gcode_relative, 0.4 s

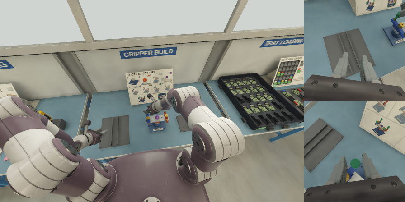R 486 -43 165, 41 47 -78, 76 -65 1, 40. L 342 256 199, 58 -32 -75, -48 -88 -1, 32. Base. Camera 16 -10 892, 60 -9 -80, -15 -99 0

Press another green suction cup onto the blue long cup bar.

T1 G91 G1 X-21.8 Y-63.5 Z16.4 A0.4 B0.0 C0.4 S39.9
T2 G91 G1 X-0.4 Y0.4 Z0.0
